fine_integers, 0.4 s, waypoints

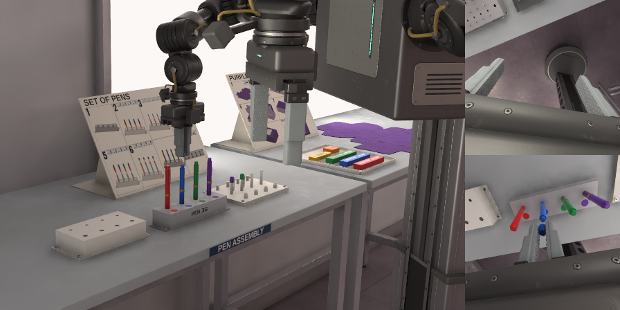R 351 -456 1041, 0 0 -100, -83 -55 0, 11. L 435 414 1270, 0 0 -100, 0 -100 0, 110. Base. Camera 730 1197 1465, -29 -93 -25, -96 29 3
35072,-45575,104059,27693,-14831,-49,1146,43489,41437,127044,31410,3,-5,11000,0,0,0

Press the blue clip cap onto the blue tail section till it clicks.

35012,-45706,102232,27708,-14942,-61,46,43444,41370,127086,31418,4,3,11000,9,-7,-2
